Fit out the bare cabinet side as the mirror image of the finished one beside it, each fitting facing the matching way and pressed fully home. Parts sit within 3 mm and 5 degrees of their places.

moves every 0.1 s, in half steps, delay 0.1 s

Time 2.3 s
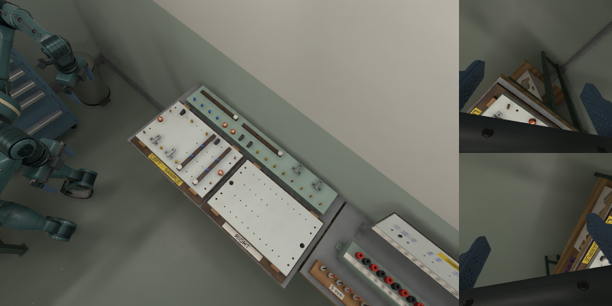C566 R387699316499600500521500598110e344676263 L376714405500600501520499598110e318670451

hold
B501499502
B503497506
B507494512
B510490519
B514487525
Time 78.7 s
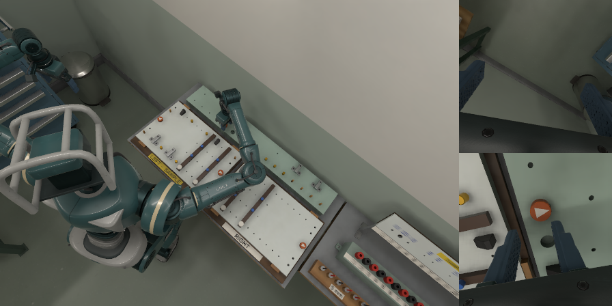C566 R517754397500600499567501575036e538713327 L355714409499600501406499534110e301670358

R496500519
hold
hold
hold
hold
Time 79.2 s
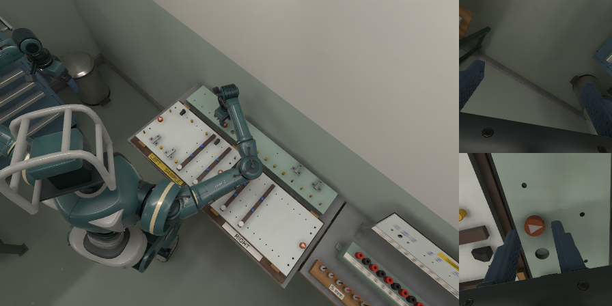C566 R517754400500600500567500575036e537713329 L355714409499600501406499534110e301670358

R501510497
R501520494
R501526497
R500524500
R500520500
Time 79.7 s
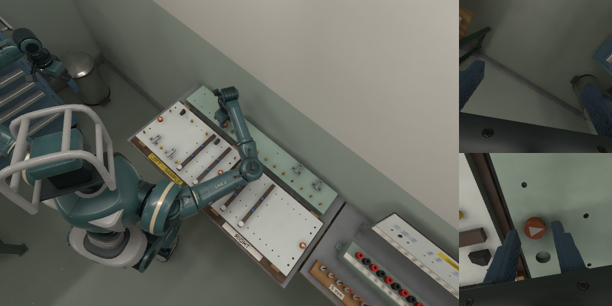C566 R517757399500600500567500575036e537714328 L355714409499600501406499534110e301670358

R500514500
R502508499
hold
hold
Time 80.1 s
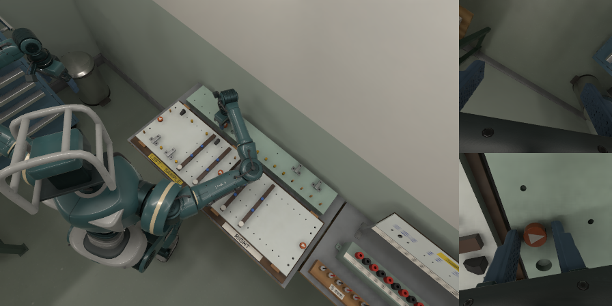C566 R517761399500600500566500575036e537715328 L355714409499600501406499534110e301670358

R500500500500500500463
hold
hold
hold
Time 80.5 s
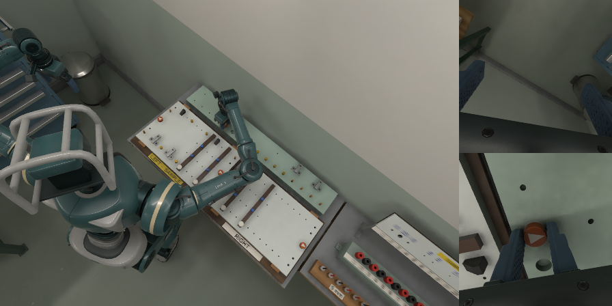C566 R517761399500600500566500575024e537715328 L355714409499600501406499534110e301670358

hold
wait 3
R499476498
R500456493
R502452467500494500500
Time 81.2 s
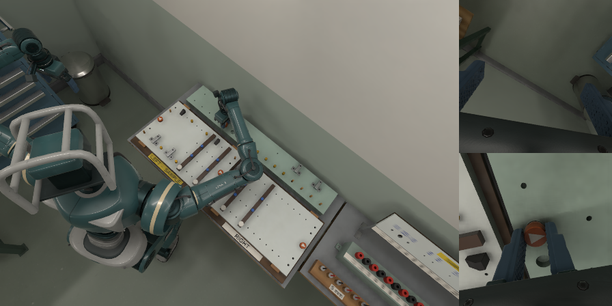C566 R517757399500600500567500575023e537715328 L355714409499600501406499534110e301670358

R505464441500484500500
R508478437500474500500
R505492443498466501500
R505500451498462501500
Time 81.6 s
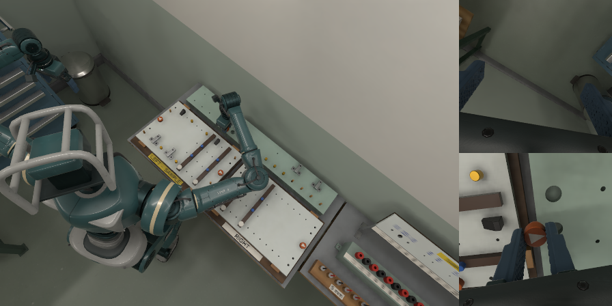C566 R518751388500600500555500583023e541712319 L355714409499600501406499534110e301670358

R504502453500462500500
R506502455500462500500
R506500455497462499500
R504500453497464499500
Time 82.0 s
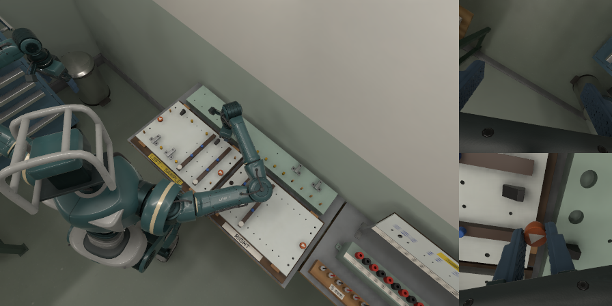C566 R519751377500600500529500596023e544713310 L355714409499600501406499534110e301670358

R503500454500464500500
R504500453500462500500
R506500455500462500500
R506500455500462500500
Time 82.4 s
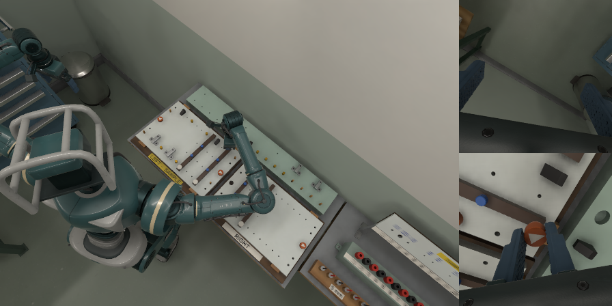C566 R520751367500600500501500600023e546713300 L355714409499600501406499534110e301670358

R506500455497462499500
R504500453497464499500
R504502453500464500500
R506502455500462500500
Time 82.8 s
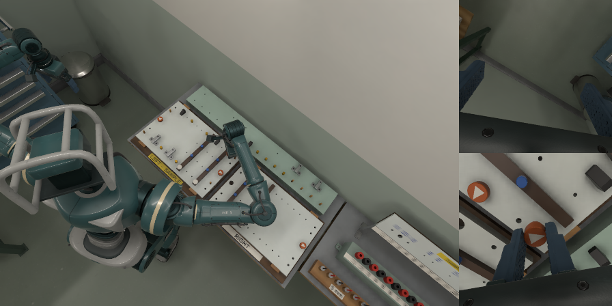C566 R521751357500600500473500596023e546712290 L355714409499600500406499534110e301670358

R506500455498462501500
R504500453498462501500
R504500453499462498500
R504500453499464498500
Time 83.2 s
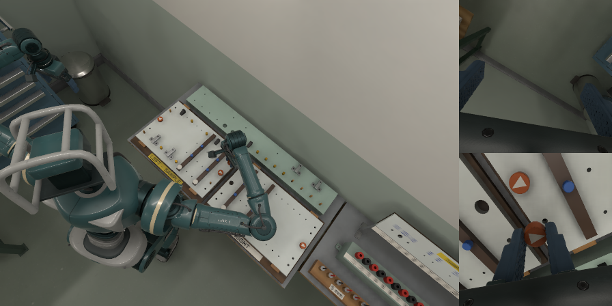C566 R522751347500600500447500585023e545711279 L355714409499600500406499534110e301670358

R505500451500464500500
R506504438500470500500
R508508429500478500500
R506518448500488500500e475498442
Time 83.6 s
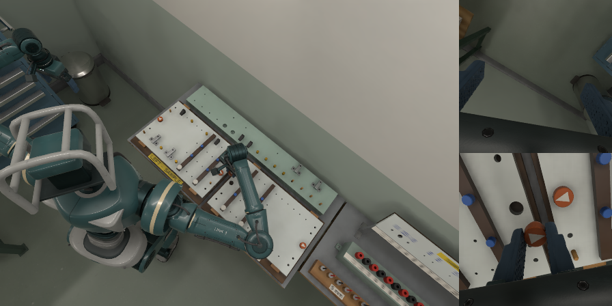C566 R524752333501600501427500568023e540709260 L355714409499600501406499534110e301670358

R504524473
R502518492
hold
hold
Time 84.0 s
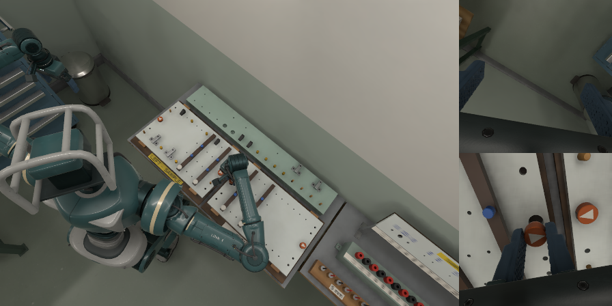C566 R524755329500600500425500567023e538709256 L355714409499600501406499534110e301670358

hold
R501514502
R502528503
R501526502
R500516500
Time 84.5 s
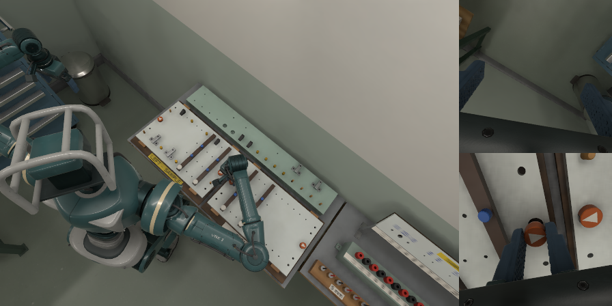C566 R524759330500600500425500567023e538709256 L355714409499600501406499534110e301670358

R500512500
R500512500
R500514500
R500514500
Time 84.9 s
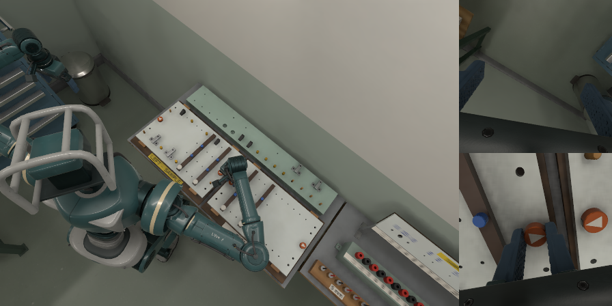C566 R524762330500600500426500567023e538709256 L355714409499600501406499534110e301670358

R500510500
R500508500
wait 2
R500504500
R500502500500500500514
R500500500500500500508
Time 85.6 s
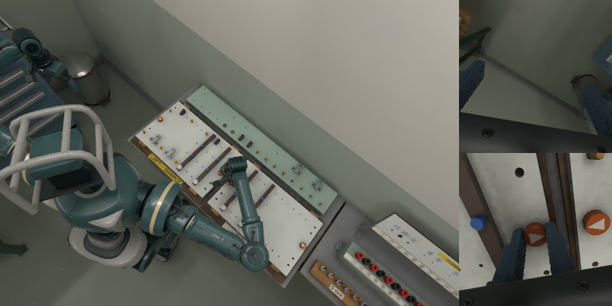C566 R524763330500600500426500567023e538709256 L355714409499600501406499534110e301670358

hold
hold
R500496500
R500480500
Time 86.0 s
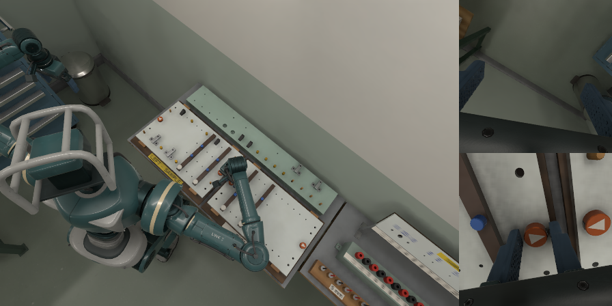C566 R524763330500600500426500567031e538709256 L355714409499600501406499534110e301670358

R501462504500500500492
R507456532
R514460563
R517476585
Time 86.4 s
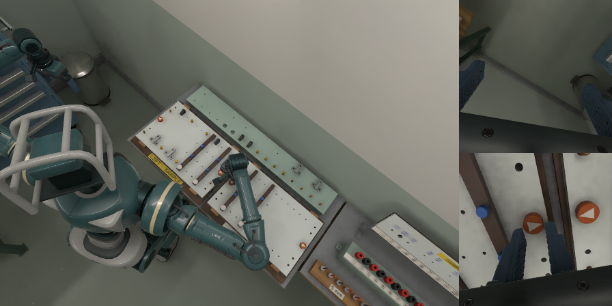C566 R525756332500600501426500567023e539709259 L355714409499600501406499534110e301670358

R519494596
R520502600
R521502602500500500500e516508601
R523502601e508502596
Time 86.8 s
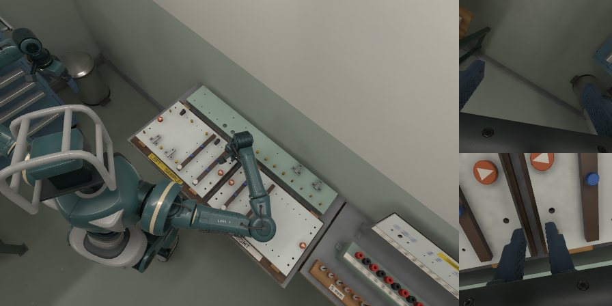C566 R530753355500600500426500567023e546713286 L355714409499600501406499534110e301670358

R522502599
R520502590
R517502578
R513500559
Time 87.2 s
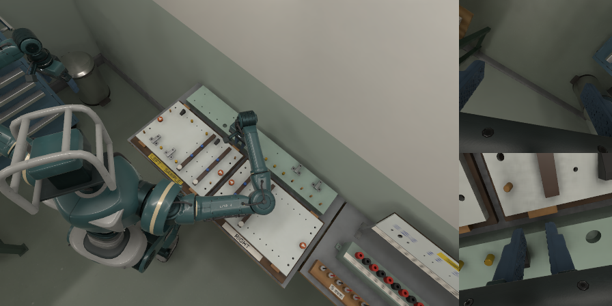C566 R533754373500600499426500567023e546713301 L355714409499600501406499534110e301670358

R510500539
R505500518
hold
hold
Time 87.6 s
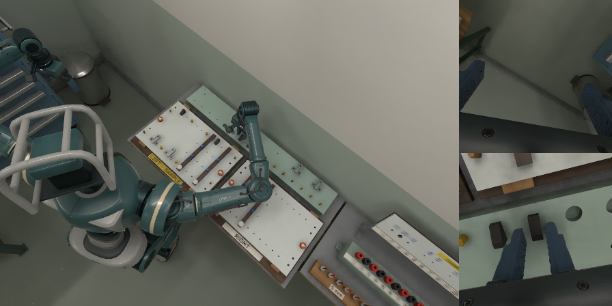C566 R535754383500600500425500567023e544713310 L355714409499600501406499534110e301670358

hold
hold
R503510501
R503520501
